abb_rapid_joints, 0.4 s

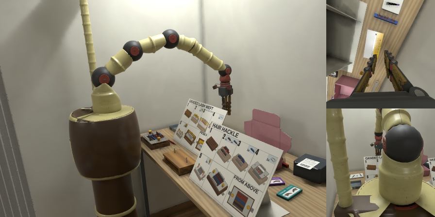R joints -6 54 13 61 0 52 61, 787 83 169, -1 0 -100, 82 57 -1, 24. Torso joints 340. Base. Camera 93 -1473 662, 17 95 -25, 98 -20 -9
MoveAbsJ [-6.2,53.7,13.5,60.5,0.0,52.2,61.2], vmax, fine, tool0;
g_MoveTo 24.2;
Set_torso [340.4];
Set_base [0.0,0.0,0.0];

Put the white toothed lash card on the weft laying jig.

MoveAbsJ [-5.6,60.6,15.3,57.2,0.0,46.5,76.0], vmax, fine, tool0;
Set_base [0.1,0.3,0.0];
